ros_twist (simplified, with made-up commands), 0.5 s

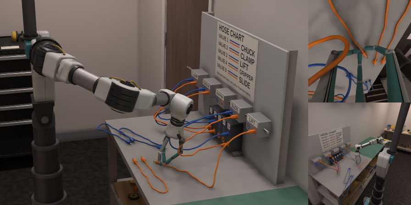R 488 -266 21, -16 23 -96, -88 40 24, 14, tips 0 -7 200, 23 13 200, -5 4 199. Base. Camera -142 -2156 1025, 27 90 -34, 96 -29 1

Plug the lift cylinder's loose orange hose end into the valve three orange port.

twist: {linear: {x: 0.001, y: -0.001, z: -0.015}, angular: {x: 0.00, y: 0.00, z: 0.01}}
gripper: {position: 0.013}
thumb: {thumb_x: 0.000, thumb_y: -0.003, thumb_z: 0.002}
index: {index_x: 0.000, index_y: 0.000, index_z: 0.000}
middle: {middle_x: 0.000, middle_y: 0.000, middle_z: 0.000}
cmd_vel: {linear: {x: 0.000, y: 0.000}, angular: {z: 0.000}}
